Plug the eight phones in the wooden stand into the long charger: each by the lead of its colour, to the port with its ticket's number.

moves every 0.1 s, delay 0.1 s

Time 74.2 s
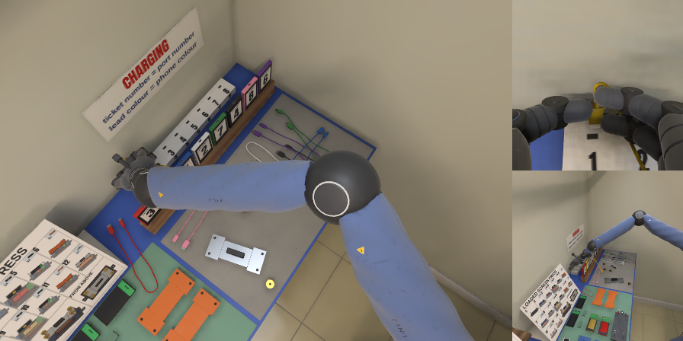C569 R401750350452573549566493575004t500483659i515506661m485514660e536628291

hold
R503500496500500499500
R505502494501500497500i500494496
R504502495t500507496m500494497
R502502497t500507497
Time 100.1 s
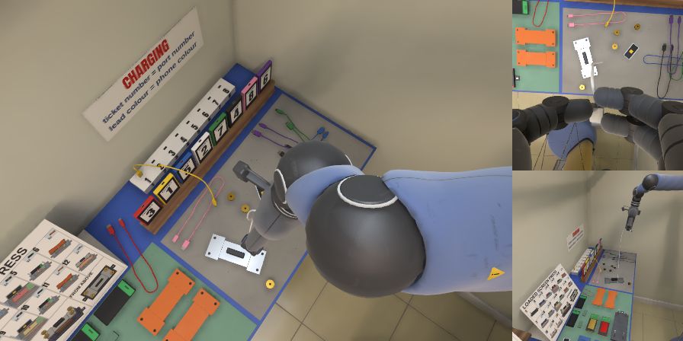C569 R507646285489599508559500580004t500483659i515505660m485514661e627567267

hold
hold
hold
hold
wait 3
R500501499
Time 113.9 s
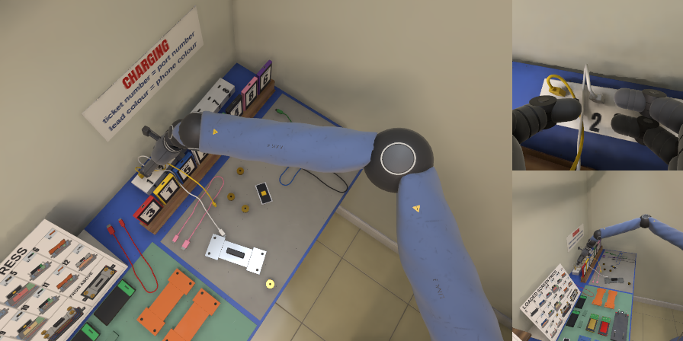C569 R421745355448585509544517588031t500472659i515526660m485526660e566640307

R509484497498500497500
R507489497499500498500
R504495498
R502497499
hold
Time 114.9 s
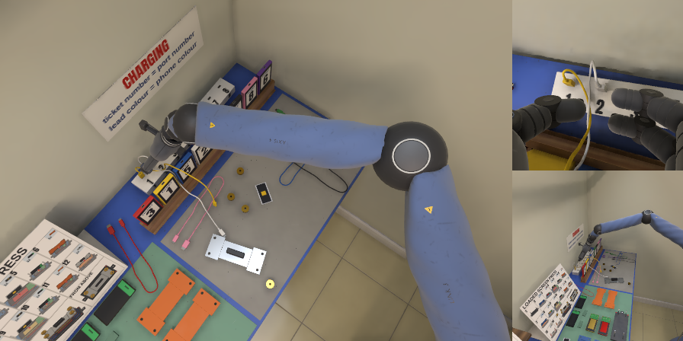C569 R426733351455589510545514588021t500478659i515522660m485521660e567629304

R512439478505501492500t500499499i500499499m500499499
R513438477505502491500t500501499i500498499m500497499
R512439476504502491500t500499500i500499500m500499500
R512442474503501491500t500501500i500498500m500498500
R515456467501501491500i500499500m500501500e489466476
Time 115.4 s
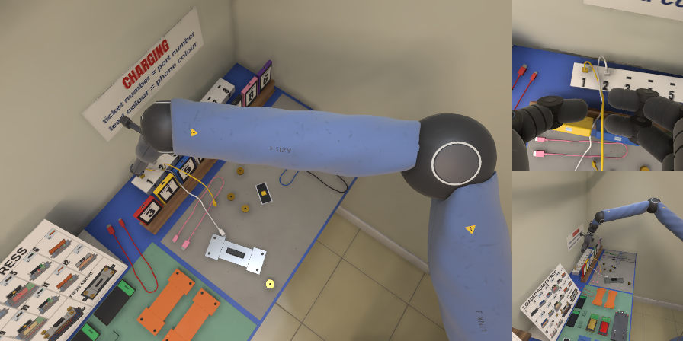C569 R432701339468593518548500587018t500479658i515519660m485518660e566602292

R518470457500501491500t500502500m500499500e493475481
R520486448498500492500t500501500m500501500
R521496441496500493500
R522501438494500493500
R521503438494500493500
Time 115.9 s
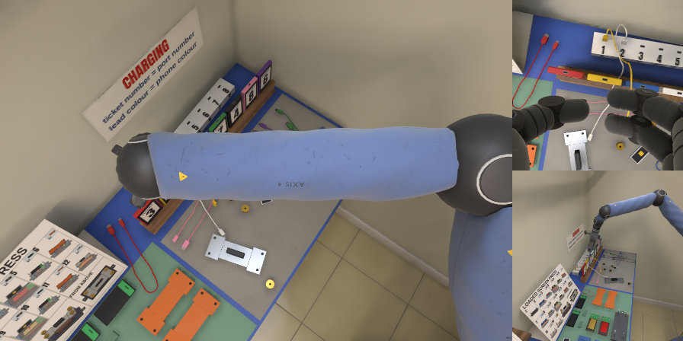C569 R442695312480597515549497587016t500480658i515519660m485519660e569590285

R513510441495501493500
R504519444495501493500
R494529447495500494500
R488536449495500495500
R485539450496500495500
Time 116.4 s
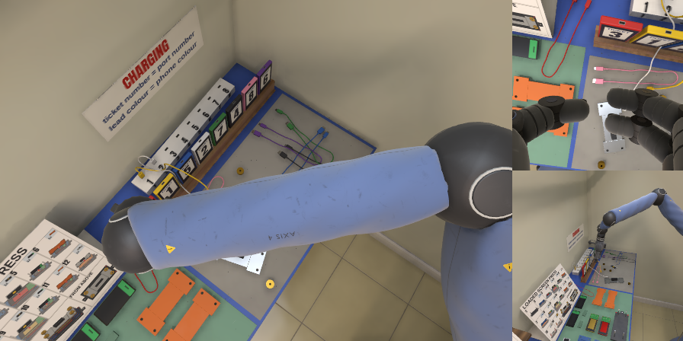C569 R442707282490599508550498587016t500480658i515519660m485519660e558590281

R484539450496500496500e457519493
R484538449496501496500
R486538451496501496500
R485539456496500497500
R484542464496500498500
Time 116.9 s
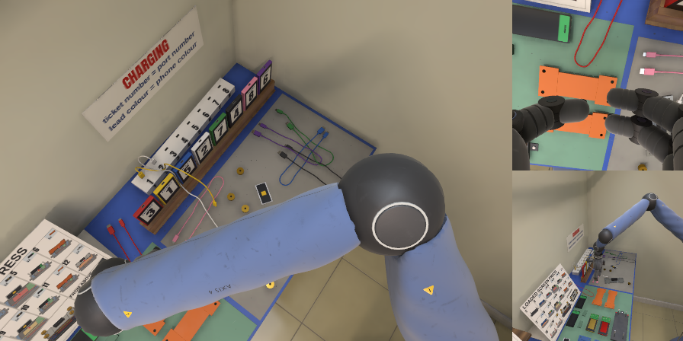C569 R434728257499600503550498586016t500480658i515519660m485519660e536597274

R482546481
R482547497498500500500
R486538506
R491525506
R497510503
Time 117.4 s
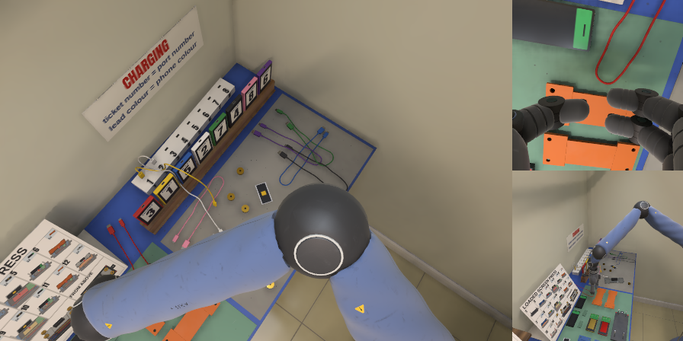C569 R425750254501600500550499586016t500480658i515519660m485519660e521608270

R500501501
hold
hold
hold
hold
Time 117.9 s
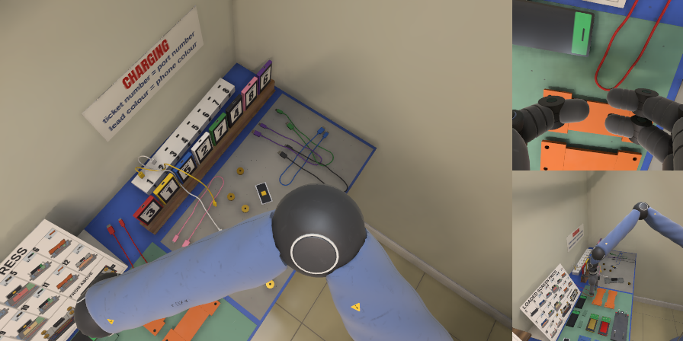C569 R425751254500600500550500586016t500480658i515519660m485519660e521608270

R501499500
hold
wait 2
R498504500500501500500e493510501
R494510502500502500500
R490518505500504500500
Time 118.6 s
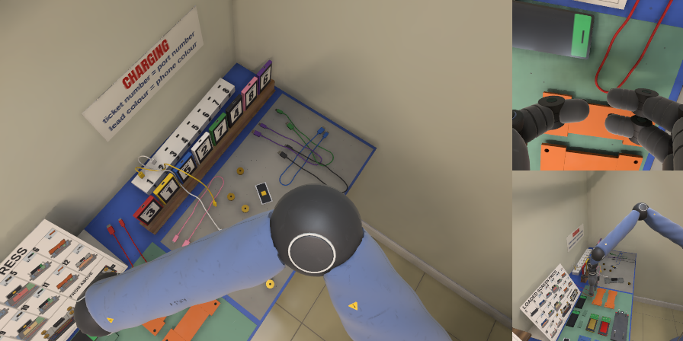C569 R423753255500600500552500586016t500480658i515519660m485519660e519611270

R487523506500504500500
R489523505501504501500
R494520503
R499513501500501501500
R501507500
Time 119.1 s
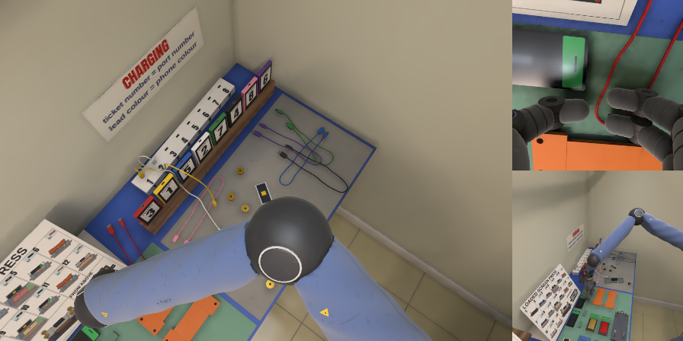C569 R418765258501600500556500583016t500480658i515519660m485519660e512618268

R501501499
Ri500500501
Rt500500501
hold
Rt500503501i500496501m500496501
Rt500504500i500495500
Rt500505500i500495500m500495500
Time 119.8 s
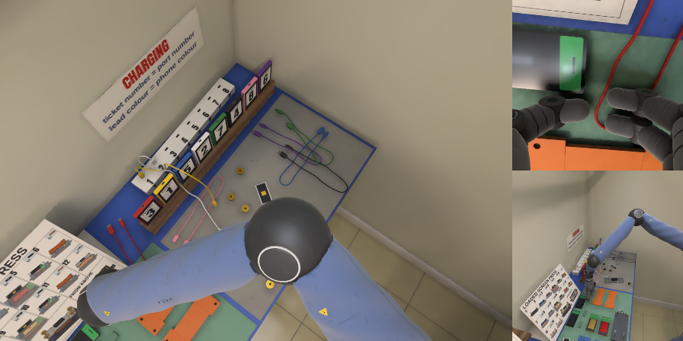C569 R418766257500600500556500583013t500482659i515517660m485517660e512618268

Rt500504500i500495500m500495500
Rt500503500i500495500m500495500
Rt500503500i500495500m500495500
Rt500504500i500495500m500495500
Ri500495500m500495500
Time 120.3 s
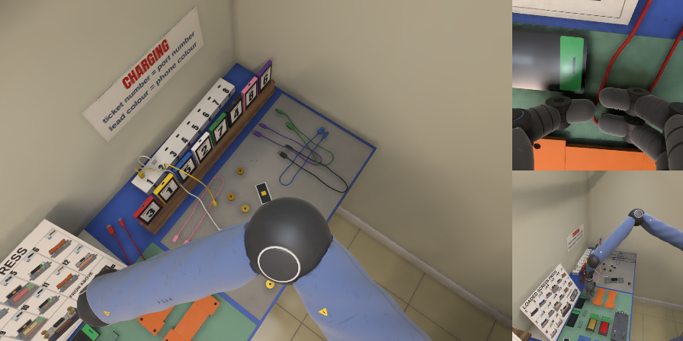C569 R418766257500600500556500583000t500487658i515510660m485510660e512618268

Rt500504500i500495500m500495500
Rt500504500i500495500m500495500
Rt500504500m500495500
R501498500t500501499i500499499m500499499
R502496500t500503498i500497498m500498498
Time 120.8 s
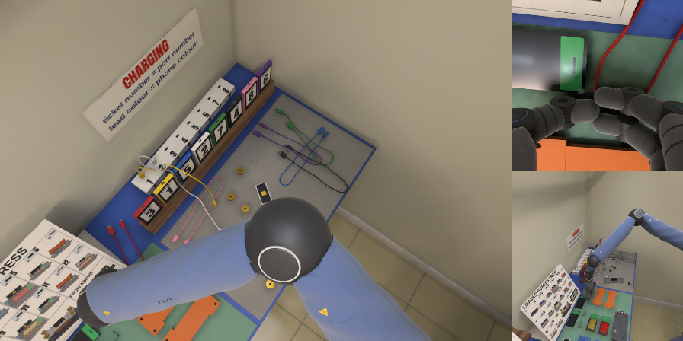C569 R418765257500600500556500583000t500490659i515506661m485505661e512618268

R506490499500499500500t500505496i500495497m500496497
R511484498500498500500t500505497
R518482497500496500500i500496498
R526484496500495500500e517494512
R533489494500493500500e521496516
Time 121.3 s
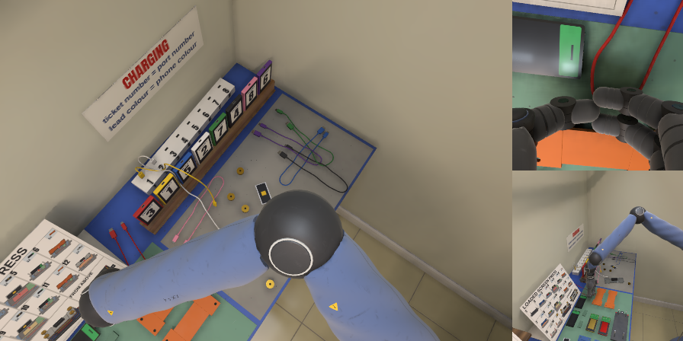C569 R424760257500600500553500585000t500491658i515505660m485505660e520613273

R538494493500492500500e522497516
R540496492500492499500e522498516
R542498492500494499500
R541498491500496499500
R541499491500497499500
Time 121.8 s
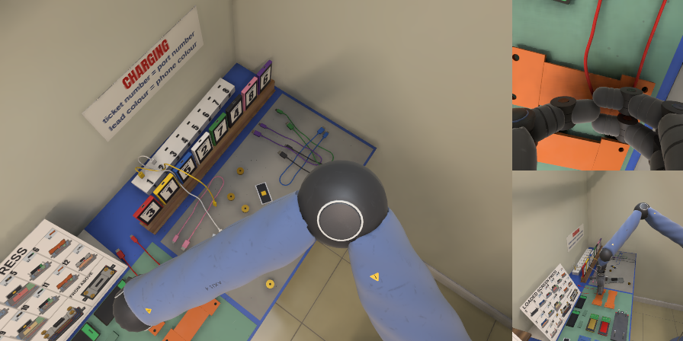C569 R444758253499600500541500591000t500491658i515505660m485505660e535611283

R541500491500498499500
R540501492500498499500
R538503491
R533504491
R522505494
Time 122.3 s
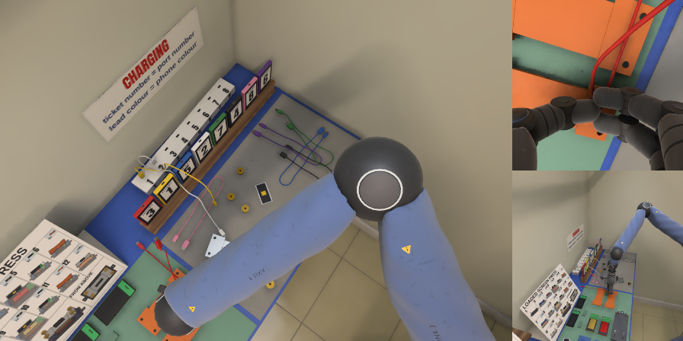C569 R464759249500600500538500592000t500492658i515504660m485504660e547612290

R512506497
hold
hold
R501499500
hold
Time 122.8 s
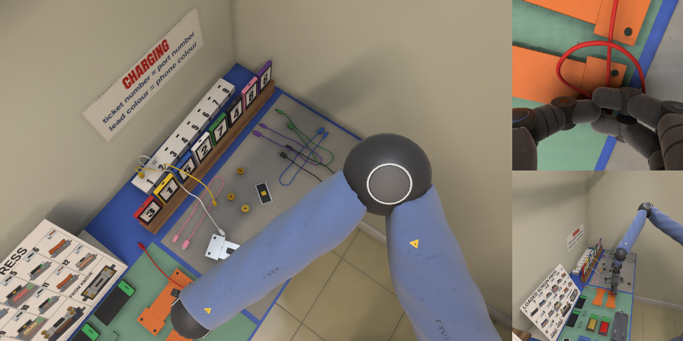C569 R468762248500600500538500592000t500492658i515504660m485504659e548613291

R501498499
hold
hold
hold
hold
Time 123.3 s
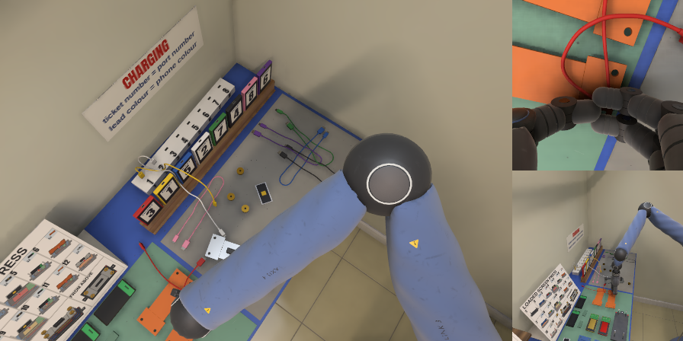C569 R468762248500600500538500592000t500492658i515504660m485504659e548613291

hold
hold
hold
hold
hold
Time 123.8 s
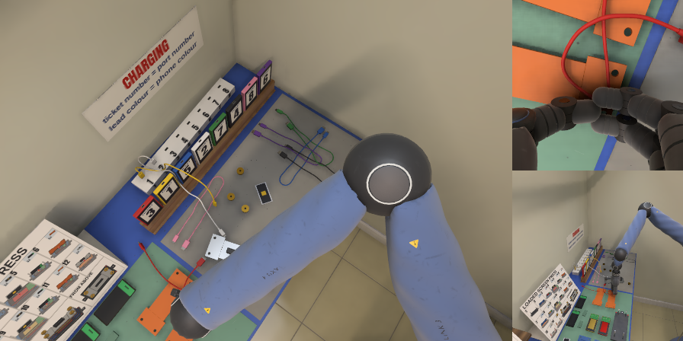C569 R468762248500600500538500592000t500492658i515504660m485504659e548613291

hold
hold
hold
hold
hold
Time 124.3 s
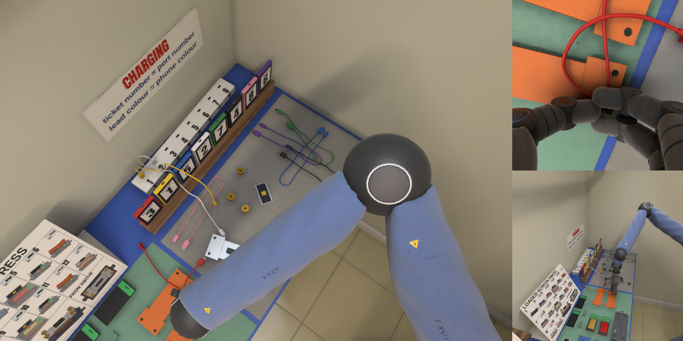C569 R468762248500600500538500592000t500492658i515504660m485504659e548613291

hold
hold
Rt500503499i500498499m500498499
Rt500497500i500504500m500504500
Rt500490500i500512500m500511500
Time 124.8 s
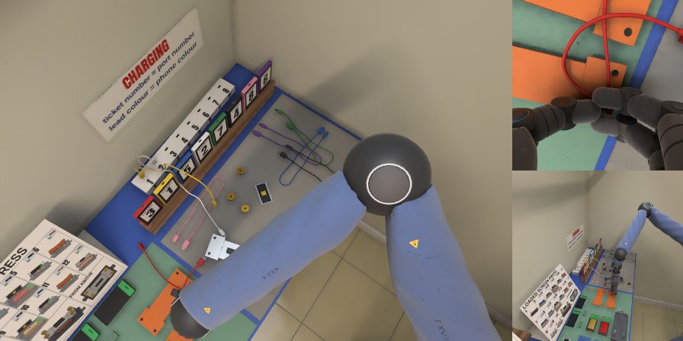C569 R468762248500600500538500592000t500492658i515504660m485504659e548613291

Rt500487501i500516500
Ri500515501m500513501
Ri500511501
Rt500498500i500508501
Rm500502500
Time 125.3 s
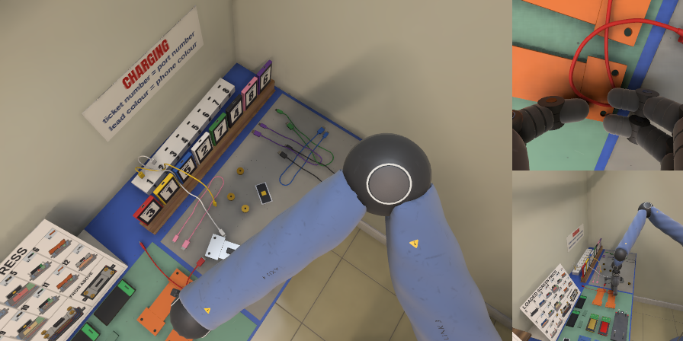C569 R468762248500600500538500592019t500479659i515521660m485519660e548613291

hold
Ri500501501
R501497499i500499501
R501493499
R501487499i500498500
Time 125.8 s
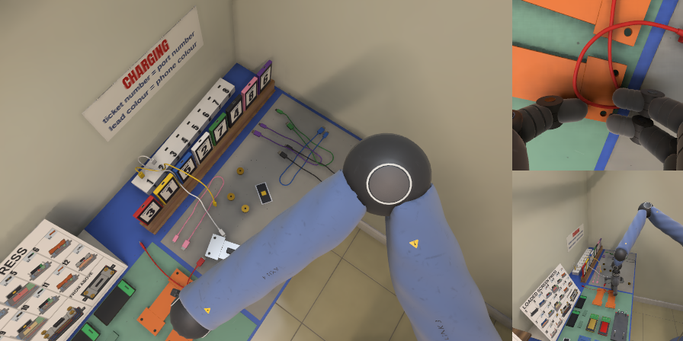C569 R468761248500600500538500592022t500478659i515524661m485520660e548613291

R501481499i500497500
R501474499i500497499
R501468499
R501470499
R501482499
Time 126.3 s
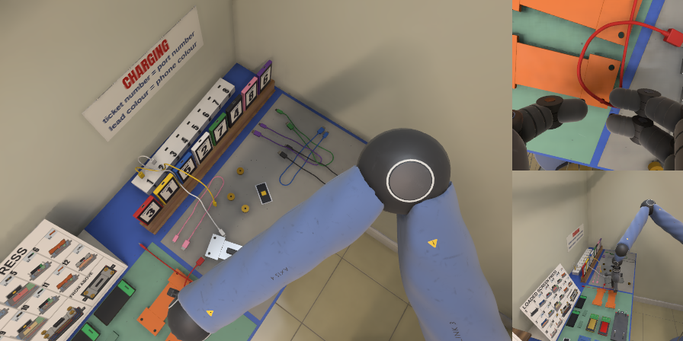C569 R468749248500600500538500592020t500478659i515521660m485520660e554606290

hold
hold
hold
hold
hold
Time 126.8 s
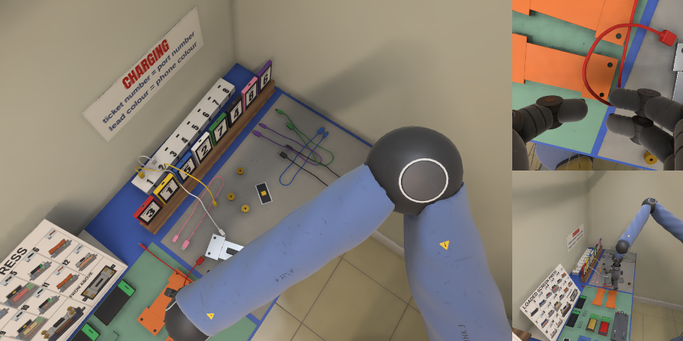C569 R468747248500600500538500592020t500478659i515521660m485520660e554606289

R501497501500507500500
R500497503500517500500
R499496506500529500500
R499495509500540501500
R499493511501547501500i500499500
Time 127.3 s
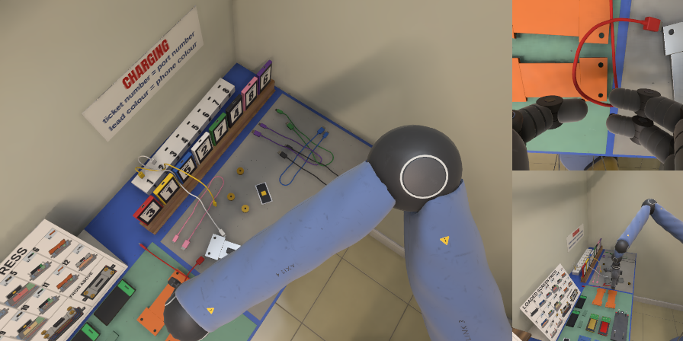C569 R467746251500600499572500569020t500478659i515521660m485520660e556609293

R499494511501548500500
R498494510500549499500
R499494510500549500500
R499494511501549500500
R499494511501550500500i500501500
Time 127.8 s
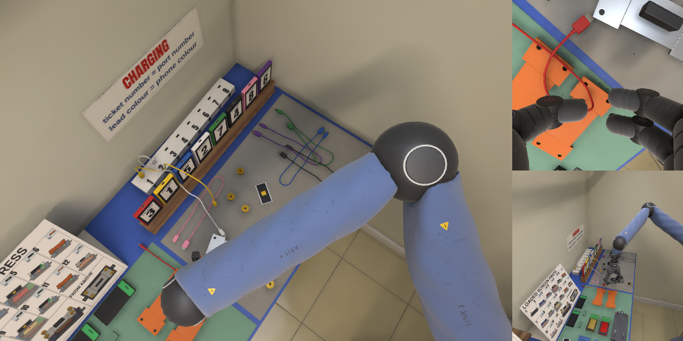C569 R466743257500600500599500485019t500478659i515520660m485520660e560617298

R499494510500549500500
R498493510500549500500
R498494511500549499500e501517507
R498494510501549499500
R499495510501548500500e500498499
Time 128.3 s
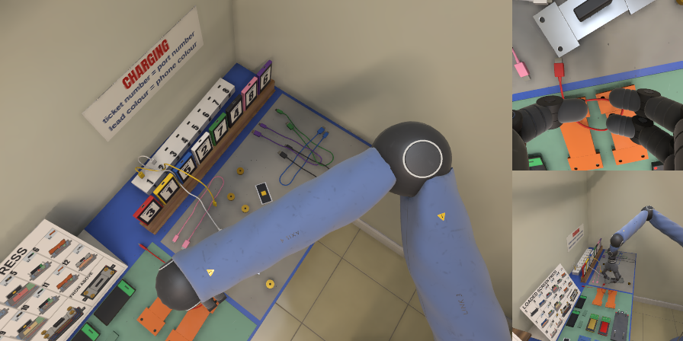C569 R465741263500600500548499412020t500478659i515521660m485520660e562625301

R499493510501548500500e501493498
R499492510500547500500e502503502
R499494511500548500500e501510504
R498495512500548500500e500496498
R499494510500548500500e501494498
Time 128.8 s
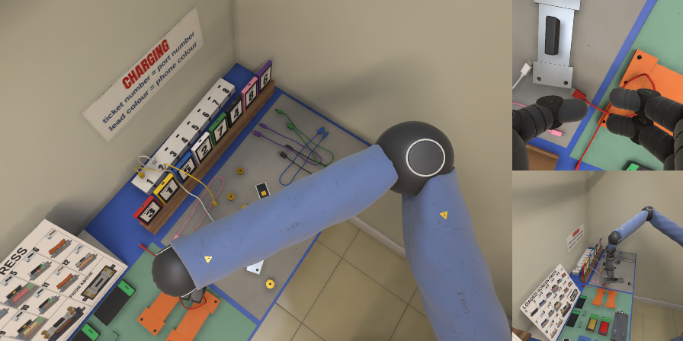C569 R463739270500600499461500408020t500478659i515521660m485520660e563623301

R499493509501547500500
R499494510501547500500e500501501
R499495511500548500500e499495498
R499494511500548500500e500502501
R499494510500548500500e500501500
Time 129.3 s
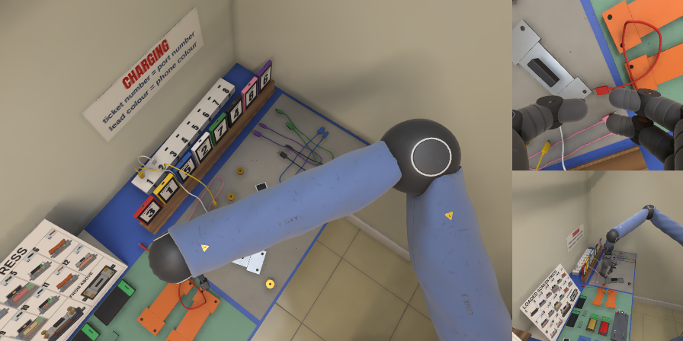C569 R462736276500600500404500473020t500478659i515521660m485520660e564622301

R499494510500545500500e499495497
R499496509501544500500e497488494
R498500509501543500500e497493496
R499512508500535501500e495509502
R500530505500522501500
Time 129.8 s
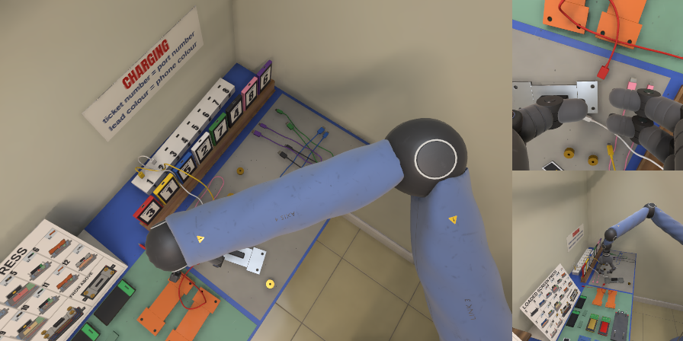C569 R461737281500600500413500549020t500478659i515521660m485520660e564619300

R501537503500511500500
R501531501
R501518499
R502505498
hold
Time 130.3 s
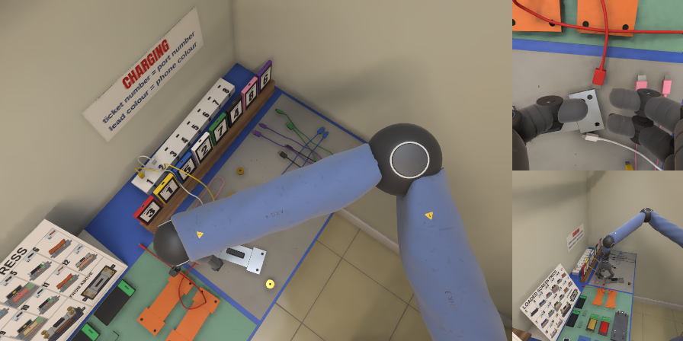C569 R461751282501600500418501557020t500478659i515521660m485520660e561627302

hold
hold
R499503498
R498507495500501500500
R495513491
